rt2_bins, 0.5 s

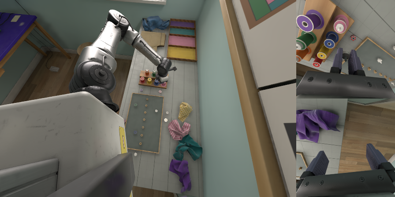R 293 -321 149, 0 0 -100, 0 -100 0, 94. L 351 437 135, 0 0 -100, 8 -100 0, 18. Head 79 69. Camera 171 55 814, 7 35 -93, 98 -20 0

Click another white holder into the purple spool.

0 128 128 128 128 128 128 0 153 196 129 128 129 71 233 128 128
